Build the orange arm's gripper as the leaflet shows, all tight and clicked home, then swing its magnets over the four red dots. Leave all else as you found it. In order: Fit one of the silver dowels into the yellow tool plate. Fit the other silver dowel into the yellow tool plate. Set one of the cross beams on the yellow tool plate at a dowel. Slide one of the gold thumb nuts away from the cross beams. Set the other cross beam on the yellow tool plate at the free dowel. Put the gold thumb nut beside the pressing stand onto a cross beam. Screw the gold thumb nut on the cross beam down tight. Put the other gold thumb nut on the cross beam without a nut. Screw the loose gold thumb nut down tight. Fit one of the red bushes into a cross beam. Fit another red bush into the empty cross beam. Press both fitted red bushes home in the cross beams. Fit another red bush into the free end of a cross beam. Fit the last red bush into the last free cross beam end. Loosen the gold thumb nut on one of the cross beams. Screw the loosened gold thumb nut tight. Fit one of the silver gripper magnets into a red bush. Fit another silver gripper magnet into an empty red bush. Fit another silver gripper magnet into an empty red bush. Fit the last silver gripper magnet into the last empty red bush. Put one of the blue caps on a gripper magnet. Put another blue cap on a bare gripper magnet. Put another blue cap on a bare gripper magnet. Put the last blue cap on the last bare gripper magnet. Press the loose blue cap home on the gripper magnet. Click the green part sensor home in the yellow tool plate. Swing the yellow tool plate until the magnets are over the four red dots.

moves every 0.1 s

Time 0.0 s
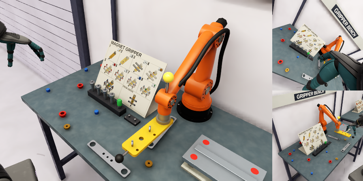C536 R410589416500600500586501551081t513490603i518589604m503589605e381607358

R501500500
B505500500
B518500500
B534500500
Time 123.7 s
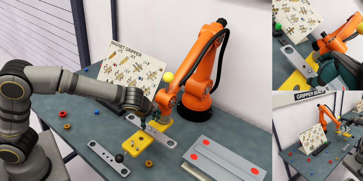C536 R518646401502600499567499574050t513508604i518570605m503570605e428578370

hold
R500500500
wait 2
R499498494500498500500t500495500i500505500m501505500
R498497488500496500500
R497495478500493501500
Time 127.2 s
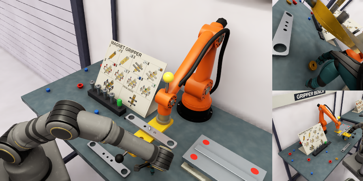C536 R521688383500600500498500600060t513503604i518575605m504576605e459601357

hold
hold
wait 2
R500500501
R499501501
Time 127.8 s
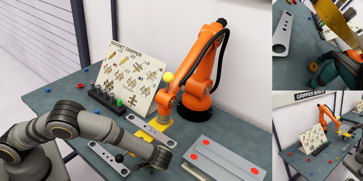C536 R520689384500600500498500600060t513503604i518575605m504576605e459601357

R498501502
R497502503
R496503503
R496503503
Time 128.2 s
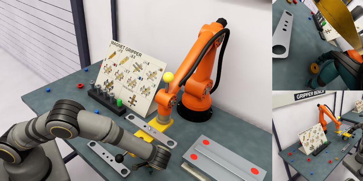C536 R519690385500600500498500600060t513503604i518575605m504576605e459600357

R497502502
R498501502
hold
hold
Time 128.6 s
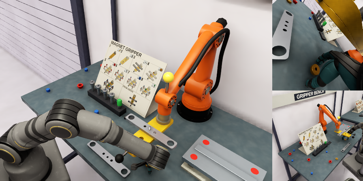C536 R519691386500600500498500600060t513503604i518575605m504576605e459600357

hold
Rt500504500i500498500m500497500
Rt500506500i500496500m500495500
Ri500496500
Rt500505500i500496500m500495500
Rt500505500i500495500m500495500
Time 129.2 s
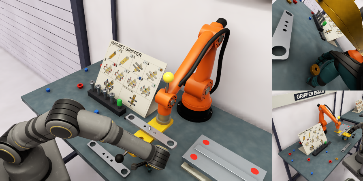C536 R519691386500600500498500600049t513509604i518571605m504570605e459600357

Rt500505500m500495500
Rt500504500i500495500m500495500
Rt500504500i500495500m500495500
Rt500504500i500495500m500495500
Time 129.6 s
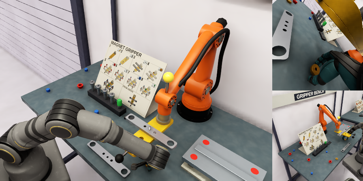C536 R519691386500600500498500600038t513514604i518565605m504564605e459600357

Rt500504500i500495500m500495500
Rt500504500i500495500m500495500
Rt500504500i500495500m500495500
Rt500504500i500494500m500495500
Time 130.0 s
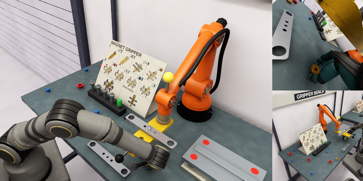C536 R519691386500600500498500600028t513518604i518559606m504558605e459600357

Rt500504500i500494500m500495500
Rt500504500i500494500m500494500
Rt500502499i500498499m500499499
Rt500507498i500496498m500499498
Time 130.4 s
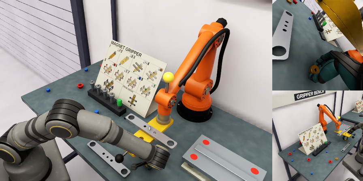C536 R519690386500600500498500600024t513519605i518556606m504555606e459600357

Rt501512497i500494498m500498498
Rt501513497i500493498m500497499
Rm500496499
Ri499492498m500495499
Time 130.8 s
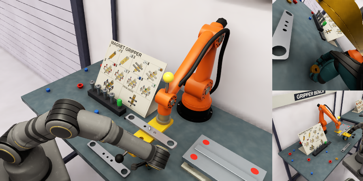C536 R519691386500600500498500600022t513521604i518556605m504556605e459600357

hold
hold
hold
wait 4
R501497499
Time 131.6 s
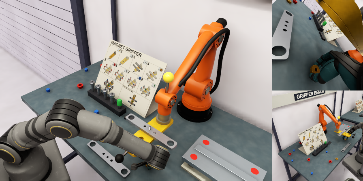C536 R519691386500600500498500600022t513521604i518555605m503555605e459600357

R502495496
R505495491
R507496485
R510497481
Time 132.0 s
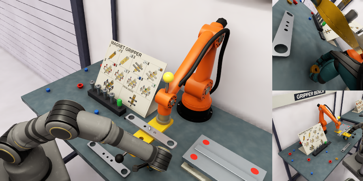C536 R520689383500600500498500600022t513521604i518555605m503555605e459600357

R512496477
R512496475
R511496473500501500500
R510497473500503500500
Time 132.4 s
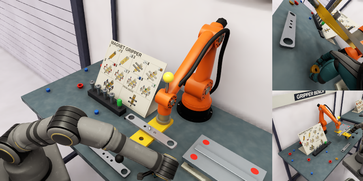C536 R524688374500600500498500600022t513521604i518555605m503555605e460603354

R509498473500506500500
R509499473499508500500
R508499472499509500500
R508499472499509499500
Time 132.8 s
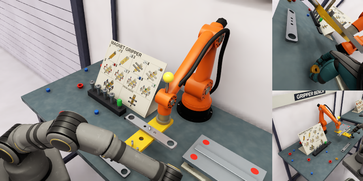C536 R527688365500600499507501600022t513521604i518555605m503555605e461605351

R508500473500509499500
R508500473500509500500
R508500472500509500500
R508500472500509500500
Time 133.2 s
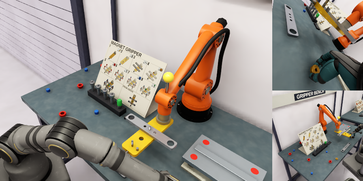C536 R530688356500600500517501598022t513521604i518555605m503555605e461607348

R507501472500508500500
R505503477500507500500
R504505484500505500500
R502506491
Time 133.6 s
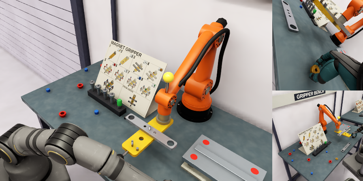C536 R531689349500600500525500597022t513521604i518555605m503555605e461610345

R501507497
hold
hold
Rt500511497i500493498
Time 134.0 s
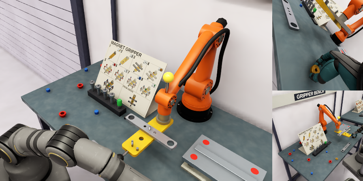C536 R532690348500600500525500597022t513521604i518555605m503555605e461611344

hold
hold
hold
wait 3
R500500501t500506499i500497499m500498499
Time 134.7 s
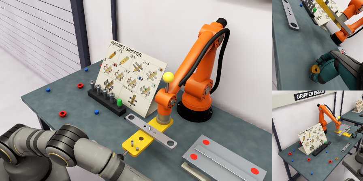C536 R532690348500600500525500597022t513521604i518555605m503555605e461611344

Rt501500500i500499500m500499500
Rt500499500i500501500m500501500
Rt500498500i500502500m500502500
Rt500498500i500503500m500503500
Rt500498500i500503500m500503500
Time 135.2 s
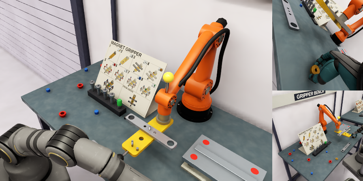C536 R532691348500600500525500597027t513518604i518557605m503557605e461611344

Rt500492500i500509500m500510500
Rt500492500i500510500m500510500
Rt500494500
hold
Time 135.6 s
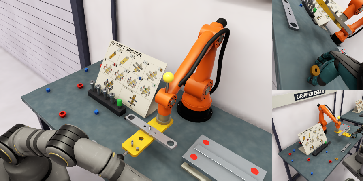C536 R532691348500600500525500597043t513511604i518567605m503567606e461611344

hold
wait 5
R500493500
R500484500
R500472501
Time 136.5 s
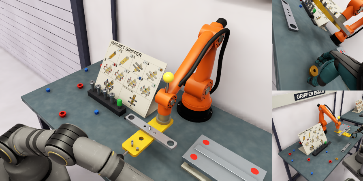C536 R532689348500600500525500597045t513510604i518568605m503568606e461610345

R500462502
R499454504500503500500
R496448505500507500500
R493445507500511500500
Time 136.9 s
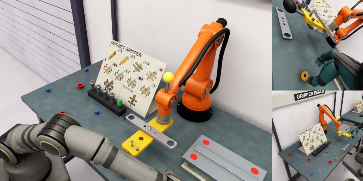C536 R531673350500600499530501595045t513510604i518568605m503568606e457603346

R489444508500514500500
R486447511500516500500
R483452515500517500500
R480459521501516501500
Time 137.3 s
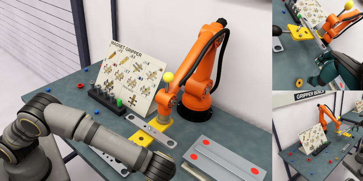C536 R526655353501600499547500588045t513510604i518568605m503568606e447591351

R477465526501515501500
R474472532500513501500
R471477537500513500500
R469481540500513500500
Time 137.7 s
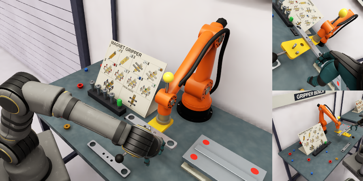C536 R517646364500600499560500580045t513510604i518568605m503568606e434581359

R467483542500513500500
R465487543500510501500
R464492545500506501500
R464498546
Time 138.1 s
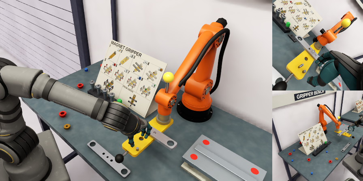C536 R505642379500600499569501573045t513510604i518568605m503568606e418575368

R465501546
R466503546
R467502545
R471503539
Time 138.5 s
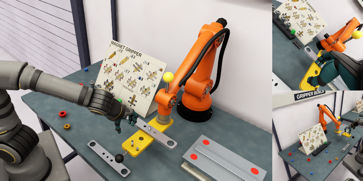C536 R494643394500600499569501572045t513510604i518568605m503568606e405575372

R475502531
R482502523
R488501516
R494501510
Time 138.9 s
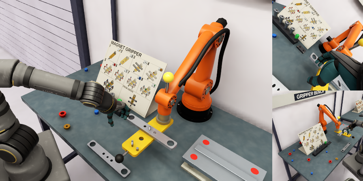C536 R487643401500600499569501573045t513510604i518568605m503568606e398576374

hold
hold
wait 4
R502500499
hold
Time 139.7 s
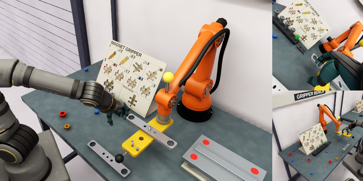C536 R487643402500600499569501573045t513510604i518568605m503568606e397576374

hold
hold
hold
B496500500
B484500500
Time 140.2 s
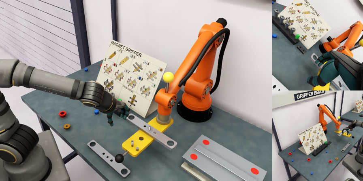C536 R487644402499600499569501573045t513510604i518568605m503568606e397576374

B469500500
B462500500
B467500500
B482500500
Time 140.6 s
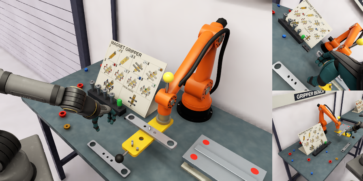C536 R474643394500600500569500573045t513510604i518568605m503568606e386576367

R504501502500500500500
hold
hold
hold
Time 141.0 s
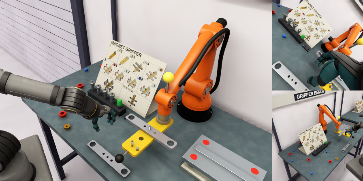C536 R475643394500600500569500573045t513510604i518568605m503568606e385576367

hold
hold
R501506500t500498500i499502500m500502500
R501512500
R501523500
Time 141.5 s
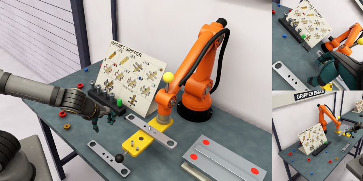C536 R475645394500600500569500573048t513509604i518569605m503570606e385576366

R501530500i500501500
R500537499
R500540499
R500542500
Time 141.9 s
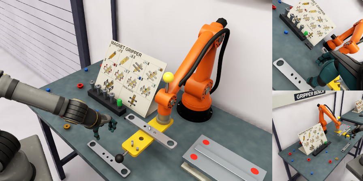C536 R475656394500600500569500573049t513508604i518570605m503570606e390575365

R499543501
R499543501
R500542499
R502543498
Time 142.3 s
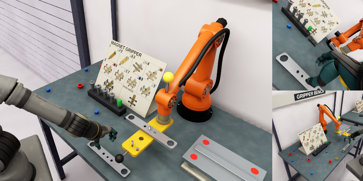C536 R474670395500600500569500573049t513508604i518570605m503570606e399575364

R502543498
R502539499
R501532499
R501523500
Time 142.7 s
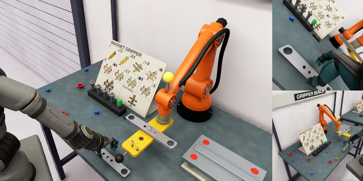C536 R475684394500600500569501573049t513508604i518570605m503570606e411577363

R501516500
R501509500
hold
R500501500
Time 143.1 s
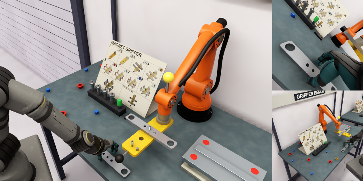C536 R475688394500600500569500573049t513508604i518570605m503570606e416578362

hold
hold
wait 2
R501501500
R501502501
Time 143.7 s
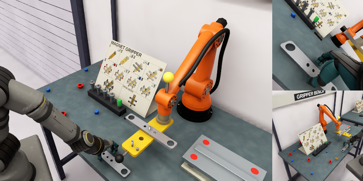C536 R475688394500600500569500573049t513508604i518570605m503570606e416578362

R501503501
R501504500
R501505500
R500506500
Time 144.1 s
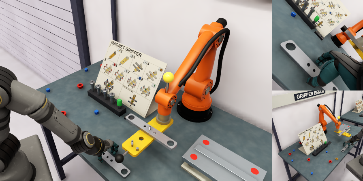C536 R475689394500600500569500573049t513508604i518570605m503570606e417578362

R500505500
R500504500
hold
R501502500
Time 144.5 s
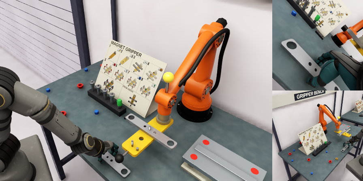C536 R475691394500600500569500573049t513508604i518570605m503570606e418579362

hold
hold
Rm500501500
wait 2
Rt500506500i500495500m500495500
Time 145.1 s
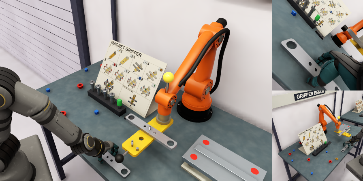C536 R475691394500600500569500573049t513508604i518570605m503570605e419579362

hold
Ri500495500
Rt500504500i500495500m500495500
Rt500504500i500495500m500495500
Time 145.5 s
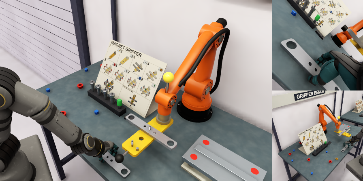C536 R475691394500600500569500573038t513514604i517564605m503565605e419579362

Rt500500501i500495500m500495500
Rt500499500i501500500m500495500
Rt500503500i500498500m500499500
Rt501511498i500494499m500498499
Rt501518497i499489498m500496499
Rt501518496i499489497m500495498
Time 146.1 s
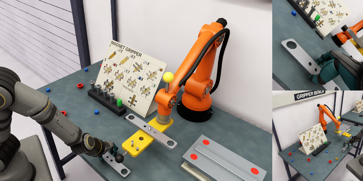C536 R475691394500600500569500573033t513516604i518561605m503562605e419579362

Rt501518496i500487497m500493498
Ri500487497
hold
Rt501518496
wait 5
R500498500
R500495501
R500490501
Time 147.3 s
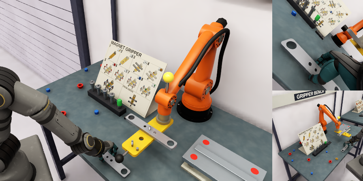C536 R475690394500600499569501573033t513516604i518561605m503562605e418579362

R499486502
R497484505
R495484509
R494484511
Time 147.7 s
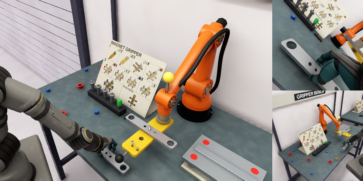C536 R474686396500600500569500573033t513516604i518561605m503562605e413577363

R493484512
R493484513
R494485513
R494485513
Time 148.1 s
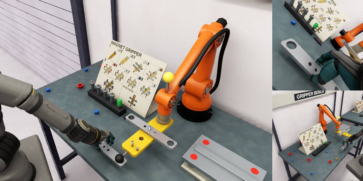C536 R471681401500600499569500573033t513516604i518561605m503562605e407576364

R493485513
R492485513
R492485512
R493485511
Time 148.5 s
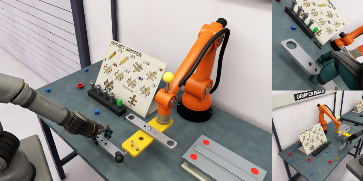C536 R469676404500600499569500573033t513516604i518561605m503562605e401575365

R494484510
R496483509
R498482508
R499481506
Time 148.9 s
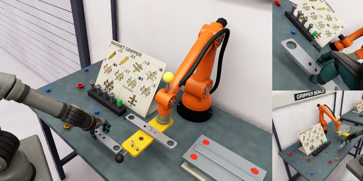C536 R467670408500600499569500573033t513516604i518561605m503562605e395575365

R500481504
R500480502
R501479501
R502478500e484502505
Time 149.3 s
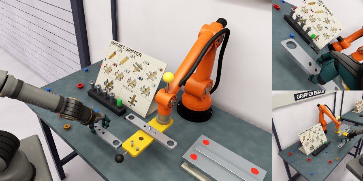C536 R467665409500600500569500573033t513516604i518561605m503562605e390575365

R502477500
R502477500
R502477501
R502478501
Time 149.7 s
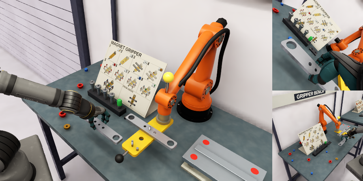C536 R467657409500600500569500573033t513516604i518561605m503562605e385576367

R503478502
R503480500
R504481499
R506483496
